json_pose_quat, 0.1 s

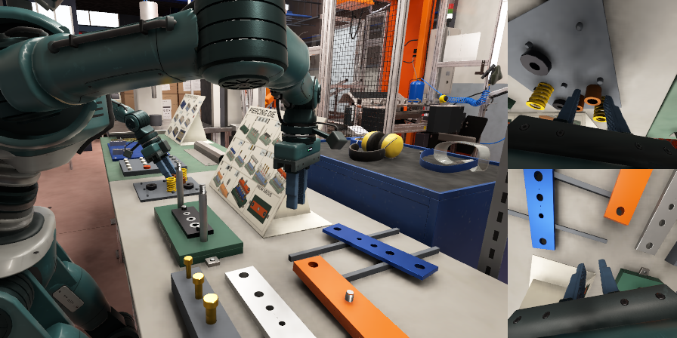R 475 -245 112, 0 0 -100, -86 -50 0, 24. L 346 311 32, 43 -25 -87, 50 87 0, 42. Base. Camera 127 -758 337, 43 87 -25, 90 -44 1
{"right": {"position": [0.475, -0.245, 0.112], "rotation": [0.001, -0.867, 0.499, -0.001], "gripper": 0.024}, "left": {"position": [0.346, 0.311, 0.032], "rotation": [0.249, 0.249, 0.934, -0.068], "gripper": 0.042}, "base": [0.000, 0.000, 0.000]}

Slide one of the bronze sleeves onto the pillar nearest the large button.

{"left": {"position": [0.346, 0.311, 0.033], "gripper": 0.016}}
